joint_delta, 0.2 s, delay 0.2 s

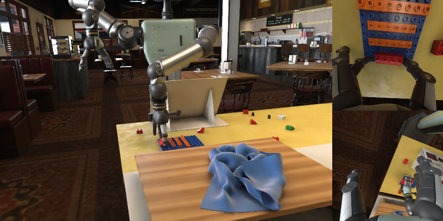R joints 26 130 -10 143 -70 37 17, 278 -402 350, 0 0 -100, -49 87 0, 126, tips 0 -75 145, 23 74 147, 0 74 147, -23 74 147. L joints 80 -15 -109 52 -74 3 -16, 519 -103 28, -2 5 -100, 100 9 -1, 72, tips 0 44 145, 23 -88 140, 0 -46 146, -23 -88 140. Torso joints 737. Base. Camera 1564 -204 450, -96 11 -26, 12 99 -3

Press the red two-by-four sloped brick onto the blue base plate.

R502499498501500499501500 L524536509573515498534499t500502502i500486490m500502501r500486490 B500500500
